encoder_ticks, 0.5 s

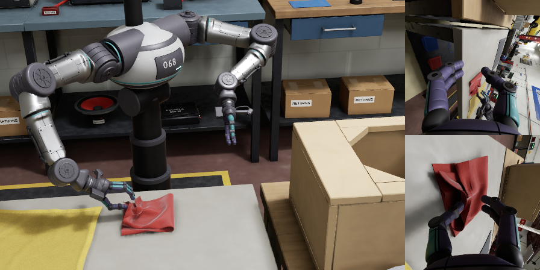R joints 151 76 -26 92 23 -43 -136, 290 -357 944, 55 61 -57, 37 43 82, 24, tips 0 -18 96, 8 17 97, -8 17 97. L joints 84 33 70 122 14 45 80, 351 -17 991, 59 -59 -55, 38 -39 84, 23, tips 0 18 96, 8 -17 96, -8 -17 97. Torso joints 405. Camera 1204 -1133 1760, -57 67 -47, 77 64 -2
3764,2911,1756,3091,2311,1560,506,24,0,-18,96,8,17,97,-8,17,97,3003,2428,2849,3435,2203,2564,2959,23,0,18,96,8,-17,96,-8,-17,97,405

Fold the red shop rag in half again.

3634,2474,1747,3203,2337,1724,742,24,0,-18,96,8,17,97,-8,17,97,3003,2428,2849,3435,2203,2564,2959,23,0,18,97,8,-17,96,-8,-18,97,405
